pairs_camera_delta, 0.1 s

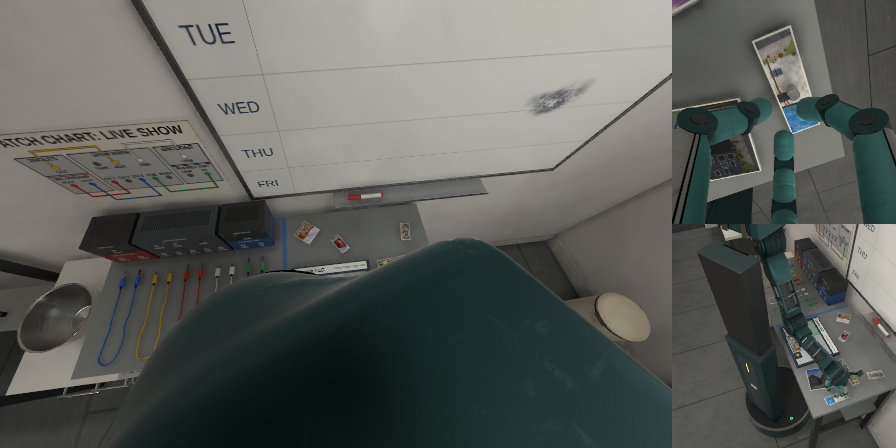R 349 215 791, 13 44 89, 74 55 -38, 25, tips 0 -20 153, 18 10 152, -18 10 153. Base. Head -39 63. Camera 1686, 0 -46 -89

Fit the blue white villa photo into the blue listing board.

position x=+10 y=-1 z=+7 rotation rx=+0.0 ry=+0.3 rz=-0.2 grip=+1 index index_x=+1 index_y=+0 index_z=+0 middle middle_x=+1 middle_y=-1 middle_z=-1 | base forward=+0 left=+0 turn_left=+0.0
